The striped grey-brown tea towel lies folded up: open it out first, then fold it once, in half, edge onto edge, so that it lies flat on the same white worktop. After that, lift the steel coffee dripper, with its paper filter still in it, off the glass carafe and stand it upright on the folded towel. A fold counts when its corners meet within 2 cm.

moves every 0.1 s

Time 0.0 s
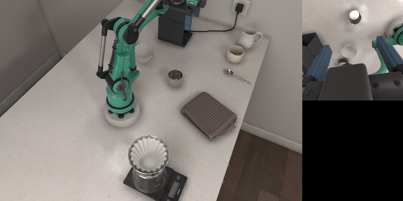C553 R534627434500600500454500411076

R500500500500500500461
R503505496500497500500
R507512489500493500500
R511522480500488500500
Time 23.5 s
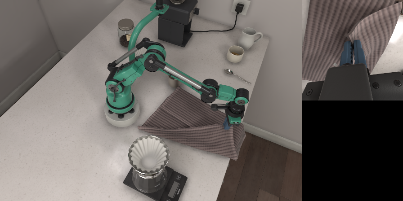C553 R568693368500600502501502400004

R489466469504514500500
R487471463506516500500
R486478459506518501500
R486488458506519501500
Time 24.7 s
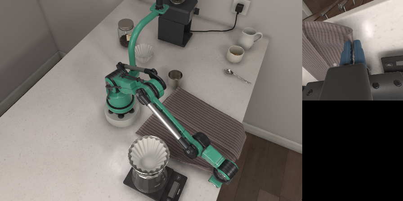C553 R551699322509597524436524427004

R497528493501503500520
R499515497
hold
R500500500
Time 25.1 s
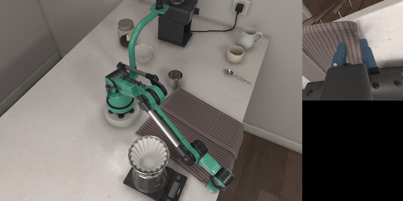C553 R550705321509597524435524428024

hold
hold
hold
hold
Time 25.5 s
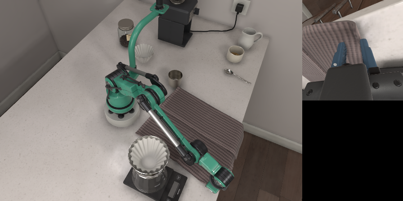C553 R551705321509597524435524428024

R500498499
R498490496
R498482494
R505477504497500501500
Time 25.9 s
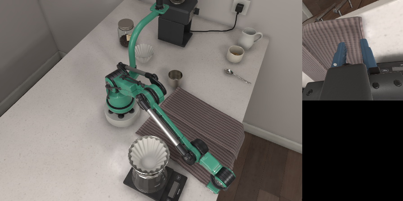C553 R550700319509597524435524428024

R514478518495500502500
R520485531493500502500
R523493537492500503500
R525499541491500503500
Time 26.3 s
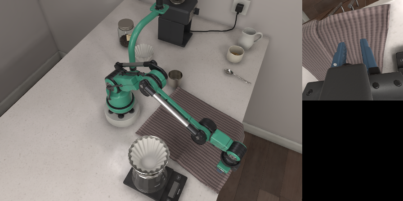C553 R557695330505599515434515426024

R525501540492500503500
R524505539492500502500
R523508538493500502500
R519509531494500502500
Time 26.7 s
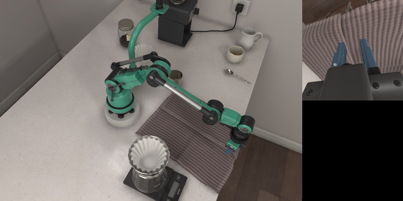C553 R568696346502600504434504425024

R513507521496500502500
R507504510
hold
R500500500
hold
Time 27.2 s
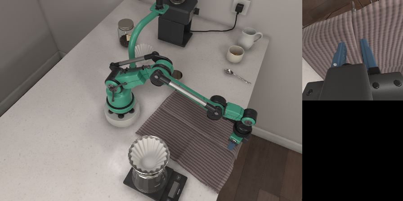C553 R571698352500600500434500425024

R500502501
R501513503500499500500
R502524505500498500500
R501526504
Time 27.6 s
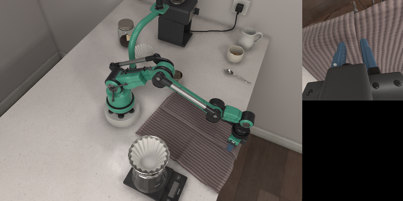C553 R572705353500600500435500424024

R500521502
R501511501
R501504501500500500476
R501501502
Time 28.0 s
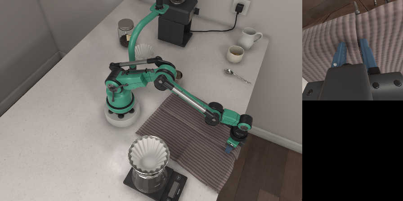C553 R572709353500600500435500424022

hold
R501500501
R501500501
hold
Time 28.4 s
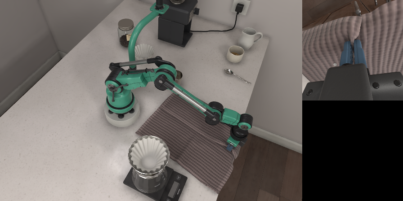C553 R572709354500600500435500424004

R501501501
R501501501
R502497502
R503480504500500499500
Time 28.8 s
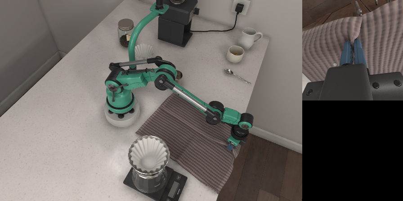C553 R573708355500600500435500424004

R504464505500500498500
R503470503
R501488501
hold
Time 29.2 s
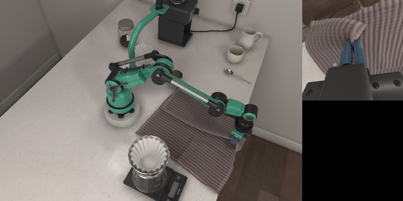C553 R574698356502600500435501424004

hold
R501499501
R504489504499500499500
R508478509499501497500
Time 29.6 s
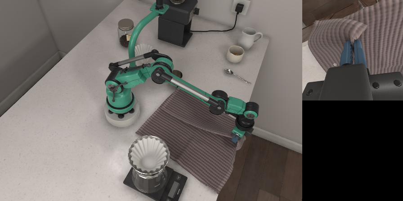C553 R574697357502600500435501424004

R515468517499501494500
R521464524498500491500
R527466531498500489500
R531473536498501488500
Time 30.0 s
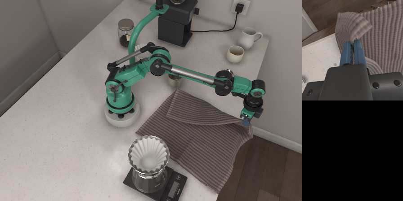C553 R584682367515599497435507424004

R533484539498501487500
R536493542497501485500
R536504542497501485500
R535513541497501486500
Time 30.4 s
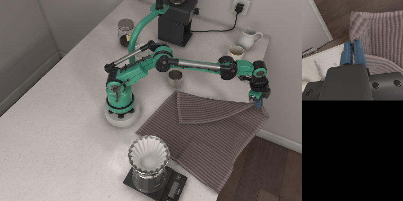C553 R597679382532595492436515425004

R531523537498501487500
R528530533499501488500
R524539527499501490500
R518543521499501493500
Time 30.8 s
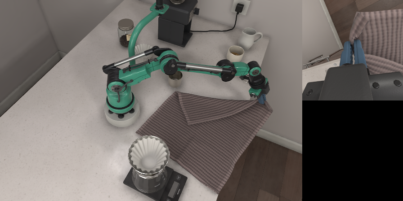C553 R609691396547588489438524425004

R511538513499500496500
R505529507500500498520
R501516501
R500506500
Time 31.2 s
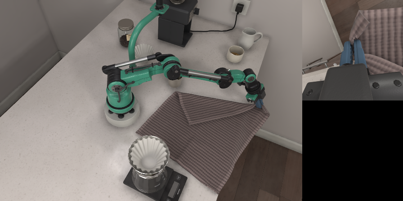C553 R612703399550586488439525425004

hold
hold
hold
hold
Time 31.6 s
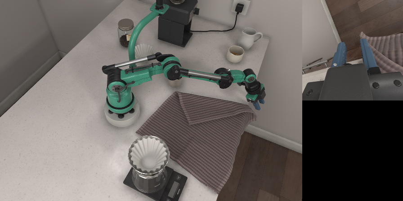C553 R612704399550586488439526425024

hold
hold
hold
hold
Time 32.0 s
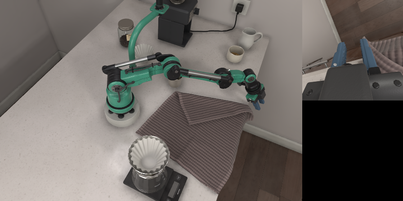C553 R612704399550586488439526425024

hold
hold
hold
hold
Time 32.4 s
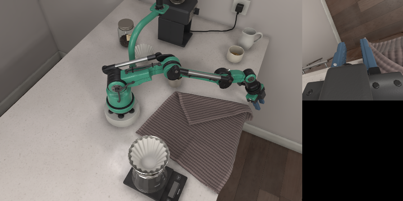C553 R612704399550586488439526425024

hold
hold
R503488504500500497500
R504477506500499495500
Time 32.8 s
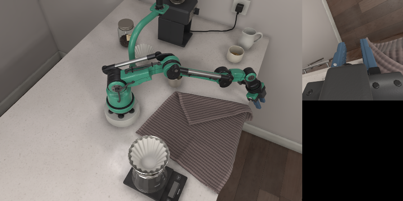C553 R613702400551585488439526425024

R493474504499495498500
R478478499498490503500
R464485493497486507500
R456491490497484509500
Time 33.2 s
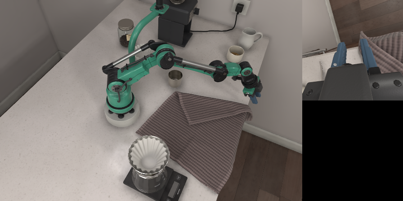C553 R603693399549587493450522416024

R455495489497483510500
R457498489497484511500
R458499489497484511500
R459500490497484511500
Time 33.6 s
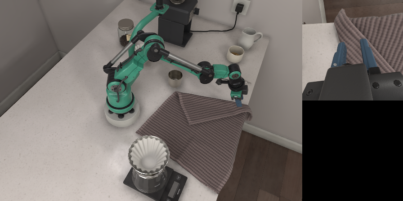C553 R585691395537593500469512406024

R459500490497484510500
R458501489497484510500
R459502489497484511500
R459503489496484511500
